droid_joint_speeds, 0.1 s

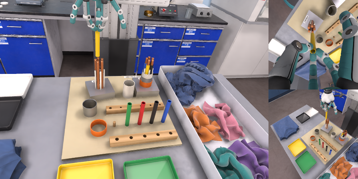R joints 22 6 136 0 37 -12, 389 -133 327, 0 0 -100, 98 -17 0, 10, tips 0 -14 146, 89 -29 145, 8 10 147, -8 10 146, -90 -29 145. Torso joints 884. Camera 995 -156 548, -74 23 -63, 21 97 11

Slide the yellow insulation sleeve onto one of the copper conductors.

[0.01, 0.06, 0.04, 0.00, -0.10, -0.01, 1.00, 0.000, 0.000, 0.000, 0.000, 0.000, 0.000, 0.000, 0.000, 0.000, 0.000, 0.000, 0.000, 0.000, 0.000, 0.000, 0.000]
